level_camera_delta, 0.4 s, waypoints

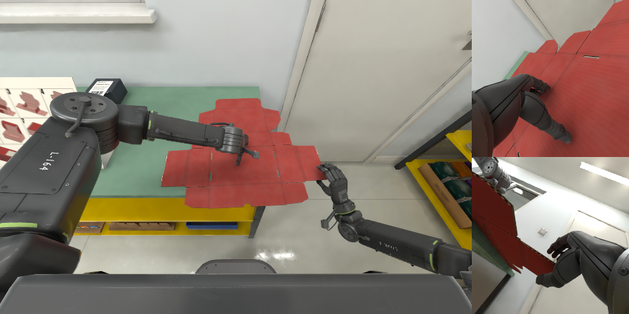R 293 540 315, -39 21 90, -8 -98 19, 45, tips 12 10 105, 17 68 106, 3 67 105, -10 65 103, -24 68 92. L 22 531 399, 0 100 1, -30 0 -95, 81, tips 13 11 103, 18 -89 104, 3 -91 104, -11 -90 102, -24 -88 86. Base. Head 0 54. Camera 1304, 0 81 58, 100 0 0

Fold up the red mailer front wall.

R499500501500500500536t500479499i500522499m500523500r500525499l501519494 L500503499500500500500t499500500m501501501 B500500500 E500500
